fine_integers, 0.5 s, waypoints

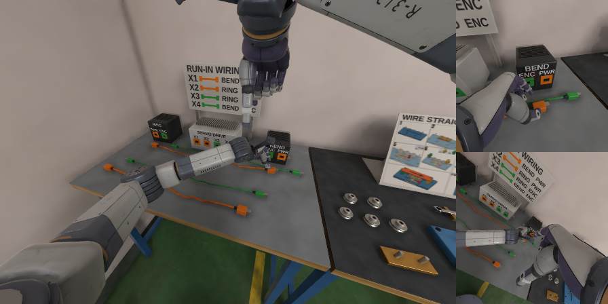R 447 63 381, 0 0 -100, 100 0 0, 72, tips 15 -12 123, 15 106 124, 6 43 74, -10 40 66, -21 39 60. L 691 -7 56, 16 -56 -81, -99 -11 -11, 20, tips 15 -22 124, 16 -70 125, 6 -43 74, -10 -40 65, -21 -39 59. Base. Head 16 36. Camera 134 24 497, 78 22 -59, 28 -96 0
44708,6292,38144,-22216,-22212,3,7178,1510,-1230,12298,1542,10550,12378,597,4345,7432,-972,4045,6604,-2125,3883,5952,69129,-723,5591,20004,-18456,7411,2003,1536,-2174,12394,1595,-7009,12461,626,-4344,7363,-1008,-4038,6537,-2128,-3901,5911,0,0,0,2806,6286

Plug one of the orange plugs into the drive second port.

44702,6301,38147,-22214,-22215,-3,7144,1493,-1193,12310,1564,10563,12422,598,4344,7420,-974,4023,6657,-2158,3871,5989,69273,-971,5085,20008,-18457,7431,2399,1469,-1968,12482,1453,-7466,12552,635,-4339,7396,-975,-4053,6586,-2133,-3895,5964,0,1,0,2806,6286
